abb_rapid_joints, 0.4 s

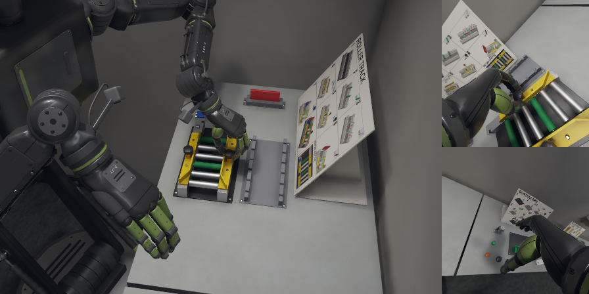R joints 82 49 -48 112 -115 104 -131, 488 -229 373, 0 0 -100, 100 0 0, 96, tips 15 -12 123, 21 106 124, 4 106 125, -13 107 122, -28 104 102. L joints 58 66 -85 130 27 -74 85, 406 248 82, -1 0 -100, -98 -17 1, 22, tips 15 -29 124, 24 -65 126, 6 -66 125, -10 -40 65, -21 -40 58. Torso joints 459. Base. Camera 807 -580 991, -33 64 -70, 88 47 1
T_ROB_R: MoveAbsJ [81.6,49.2,-48.0,112.3,-114.6,103.9,-130.6], vmax, fine, tool0;
T_ROB_R: g_MoveTo 96.0;
T_ROB_R: Set_thumb [14.9,-11.9,123.1];
T_ROB_R: Set_index [21.1,105.6,124.2];
T_ROB_R: Set_middle [3.9,106.2,125.3];
T_ROB_R: Set_ring [-12.5,106.7,121.6];
T_ROB_R: Set_little [-28.2,104.4,102.2];
T_ROB_L: MoveAbsJ [57.7,65.6,-85.2,130.0,26.6,-73.7,85.0], vmax, fine, tool0;
T_ROB_L: g_MoveTo 21.9;
T_ROB_L: Set_thumb [15.0,-28.8,124.1];
T_ROB_L: Set_index [24.0,-65.4,125.6];
T_ROB_L: Set_middle [6.5,-66.0,125.4];
T_ROB_L: Set_ring [-9.9,-40.2,64.8];
T_ROB_L: Set_little [-21.1,-39.6,58.3];
Set_torso [459.5];
Set_base [0.0,0.0,0.0];

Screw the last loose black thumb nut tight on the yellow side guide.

T_ROB_R: MoveAbsJ [81.6,49.2,-47.9,112.4,-114.6,104.0,-130.6], vmax, fine, tool0;
T_ROB_L: MoveAbsJ [59.3,71.3,-86.6,127.8,33.1,-55.5,63.7], vmax, fine, tool0;
T_ROB_L: g_MoveTo 6.3;
T_ROB_L: Set_thumb [16.1,-42.1,120.8];
T_ROB_L: Set_index [22.7,-58.0,123.6];
T_ROB_L: Set_middle [6.4,-57.8,122.6];
T_ROB_L: Set_ring [-9.9,-40.2,60.5];
T_ROB_L: Set_little [-20.2,-40.6,54.7];
Set_base [0.0,-0.1,0.0];
